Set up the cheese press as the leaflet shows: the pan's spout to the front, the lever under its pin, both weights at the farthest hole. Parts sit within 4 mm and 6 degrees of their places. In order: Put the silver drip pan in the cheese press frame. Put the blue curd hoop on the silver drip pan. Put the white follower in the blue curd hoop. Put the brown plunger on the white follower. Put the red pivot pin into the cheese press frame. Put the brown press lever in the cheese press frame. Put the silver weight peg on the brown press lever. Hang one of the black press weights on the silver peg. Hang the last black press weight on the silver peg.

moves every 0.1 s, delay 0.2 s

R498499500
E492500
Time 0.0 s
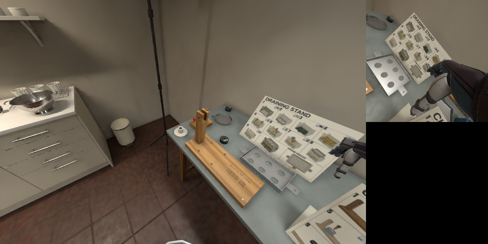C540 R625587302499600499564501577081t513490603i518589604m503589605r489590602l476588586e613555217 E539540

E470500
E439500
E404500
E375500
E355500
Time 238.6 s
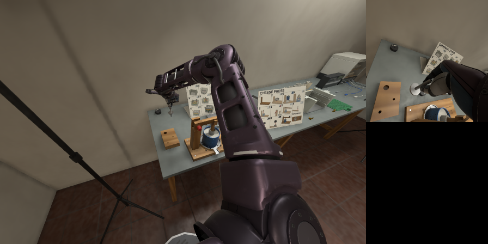C542 R486600392500600499526501596000t513533605i513548605m506538553r491535547l482535543e528527328 E462542

hold
hold
R503496498
R508493499
R516489501501502500500
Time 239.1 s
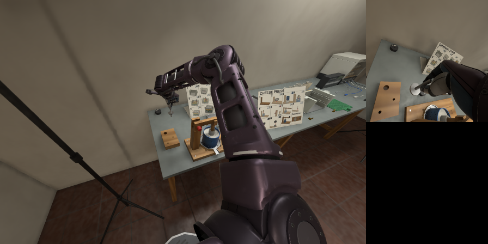C542 R486600392500600499526501596000t513533605i513548605m506538553r491535547l482535543e528527328 E462542

R524486503
R530482504502503500500
R535479505502503500500
R537478505502503501500
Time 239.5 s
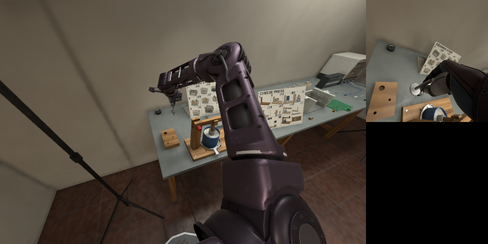C542 R493596393499600500528500596000t513533605i513548605m506538553r491535547l482535543e535525327 E462542

R538477506502503501500
R539479505501503500500
R540481505501504500500
R540486505501504500500e530503493
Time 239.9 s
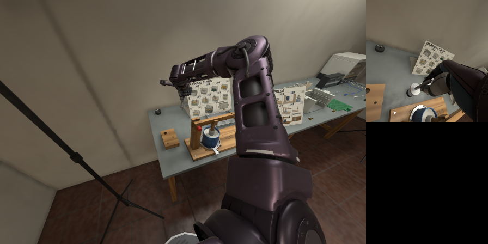C542 R507588396498600503532498595000t513533605i513548605m506538553r491535547l482535543e546522324 E462542

R542489506501504500500
R542494507501504500500
R543497507501505500500
R543498507500505499500
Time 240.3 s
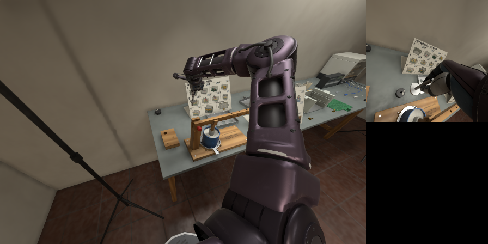C542 R525583399498600504537497593000t513533605i513548605m506538553r491535547l482535543e557523322 E462542

R544497507500505499500
R543497507500504499500
R543497507501505500500
R543497507500505500500
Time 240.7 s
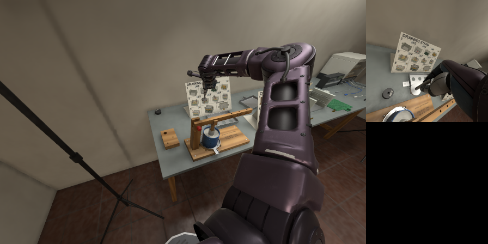C542 R539583401499600504542497591000t513533605i513548605m506538553r491535547l482535543e564526319 E462542

R542497507500505500500
R542496508500504499500e512513498
R541497508501504499500
R541497507501504500500
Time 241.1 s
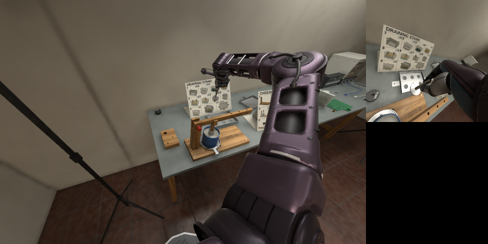C542 R558582405499600504548497588000t513533605i513548605m506538553r491535547l482535543e570530318 E462542

R541497506501505500500
R542496506500505500500t502510496r500501499
R542496506500505499500
R539497506500504499500
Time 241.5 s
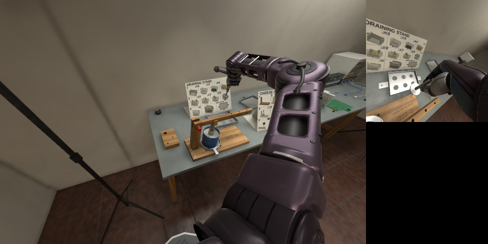C542 R571581408499600504553497585000t513533605i513548605m506538553r491535547l482535543e572533318 E462542

R534497506501503499500
R525498504501502500500
R515499502501502500500
R507499500
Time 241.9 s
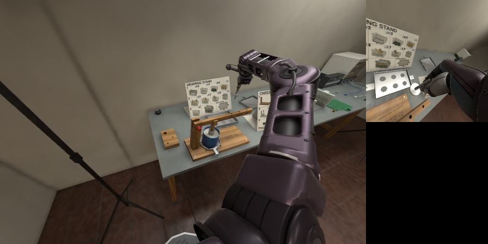C542 R587581411499600504557497582000t514533604i513548605m506538553r491536547l482535543e570536320 E462542

hold
hold
hold
hold
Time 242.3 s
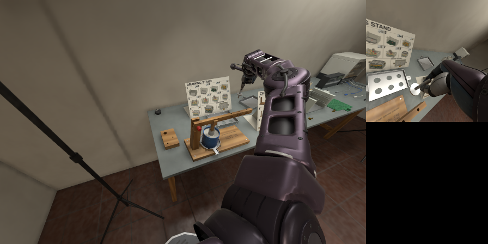C542 R589581411499600505558497582000t514533604i513548605m506538553r491536547l482535543e569537321 E462542

hold
R498499497
hold
hold
R499499497
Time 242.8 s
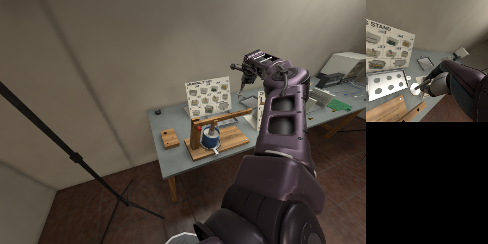C542 R589581411499600505558497582000t514533604i513548605m506538553r491536547l482535543e569537321 E462542

hold
hold
R500500496
R502500494
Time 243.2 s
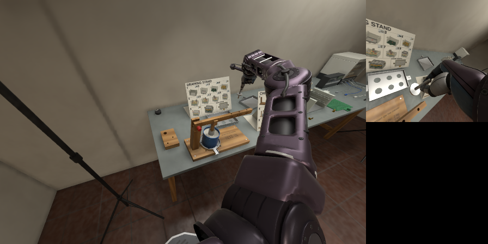C542 R589581411499600505558497582000t514533604i513548605m506538553r491536547l482535543e569537321 E462542

R507502489
R512503485
R517505481
R518506480501500500500
